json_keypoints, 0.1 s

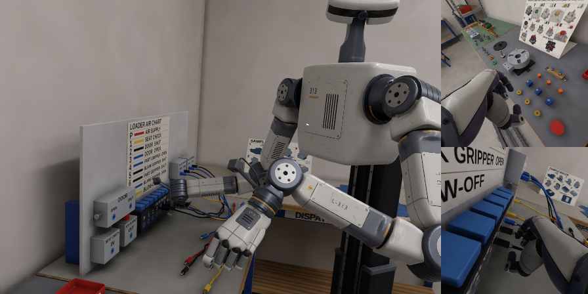R 368 -601 47, 12 -43 -90, -65 -72 26, 18, tips 17 24 106, 17 70 108, 6 44 74, -10 41 65, -22 39 60. L 524 197 228, 20 -29 -93, -82 -57 0, 18, tips 17 -24 106, 17 -70 107, 6 -44 74, -10 -40 66, -22 -39 60. Base. Camera 804 788 574, -41 -90 -16, -91 41 7
{"right": {"points": [353.7, -549.5, 154.8, 380.5, -587.1, 42.4, 355.7, -614.6, 52.2], "thumb": [17.0, 23.5, 106.4], "index": [17.2, 70.0, 107.9], "middle": [6.5, 43.7, 74.5], "ring": [-9.7, 41.0, 65.1], "little": [-21.6, 38.7, 59.7]}, "left": {"points": [499.5, 232.5, 340.4, 508.2, 186.4, 228.3, 539.7, 208.3, 228.3], "thumb": [17.2, -23.5, 106.4], "index": [17.2, -70.1, 107.1], "middle": [6.4, -43.8, 73.9], "ring": [-10.2, -40.3, 65.8], "little": [-21.8, -38.7, 59.9]}, "base": [0.0, 0.0, 0.000]}

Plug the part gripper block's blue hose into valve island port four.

{"right": {"points": [344.8, -551.3, 171.1, 371.6, -588.8, 58.7, 346.7, -616.4, 68.5], "thumb": [16.9, 23.3, 106.6], "index": [17.2, 69.9, 107.9], "middle": [6.5, 43.7, 74.0], "ring": [-9.7, 40.5, 65.2], "little": [-21.2, 38.9, 59.0]}, "left": {"points": [499.4, 232.4, 340.4, 508.0, 186.2, 228.3, 539.7, 208.3, 228.3], "thumb": [17.2, -22.6, 106.4], "middle": [6.2, -43.9, 73.5], "ring": [-10.2, -40.5, 65.4], "little": [-21.5, -38.7, 59.8]}}
